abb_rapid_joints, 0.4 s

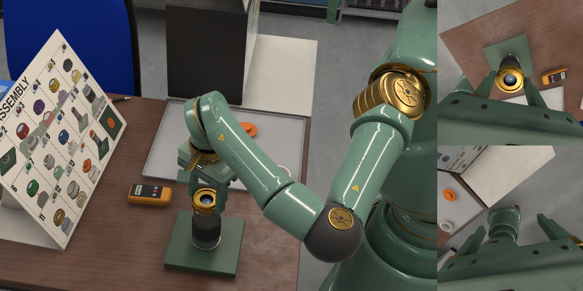R joints 125 44 -81 129 -106 122 -134, 380 -158 263, 0 0 -100, 0 -100 0, 110. L joints 136 104 -110 122 135 -128 148, 354 487 150, 0 0 -100, 99 -13 0, 59. Torso joints 194. Base. Camera -87 1172 1032, 39 -63 -67, -84 -54 3
T_ROB_R: MoveAbsJ [125.3,44.4,-81.2,128.9,-106.1,121.6,-134.4], vmax, fine, tool0;
T_ROB_R: g_MoveTo 110.0;
T_ROB_L: MoveAbsJ [135.7,103.9,-109.7,121.9,134.9,-128.1,147.5], vmax, fine, tool0;
T_ROB_L: g_MoveTo 59.0;
Set_torso [194.1];
Set_base [0.0,0.0,0.0];

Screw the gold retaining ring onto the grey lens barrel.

T_ROB_L: MoveAbsJ [135.8,104.1,-110.0,121.9,134.4,-127.3,147.0], vmax, fine, tool0;
T_ROB_L: g_MoveTo 55.0;
Set_base [0.1,0.0,0.0];
